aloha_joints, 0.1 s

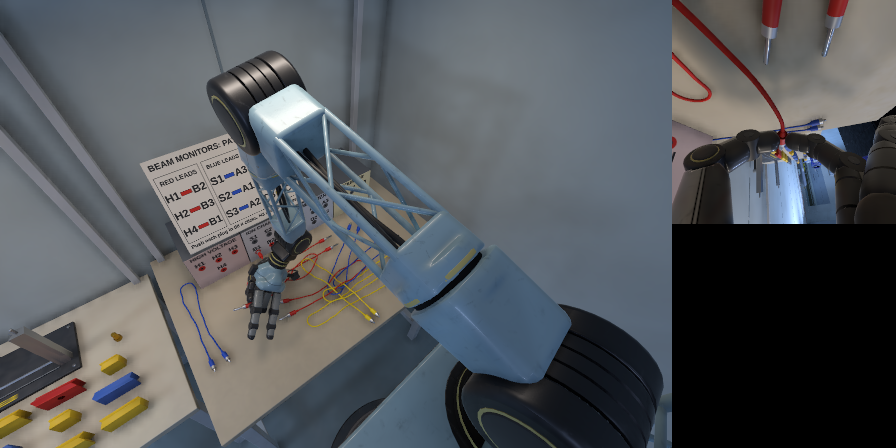R joints -4 71 -9 103 -91 -48 -66, 656 140 74, 6 64 -76, -95 28 16, 6, tips 0 -17 159, 30 123 158, 0 12 161, -30 126 155. Torso joints 818. Camera 142 217 952, 51 -42 -75, -64 -77 0
[-0.072, 1.231, -0.159, 1.800, -1.580, -0.845, -1.144, 0.04, 0.000, -0.017, 0.159, 0.030, 0.123, 0.158, 0.000, 0.012, 0.161, -0.030, 0.126, 0.155, 0.818]

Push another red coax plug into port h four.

[-0.026, 1.209, -0.079, 1.884, -1.284, -0.754, -1.210, 0.00, 0.000, 0.000, 0.147, 0.030, 0.126, 0.155, 0.000, -0.016, 0.142, -0.030, 0.126, 0.155, 0.815]
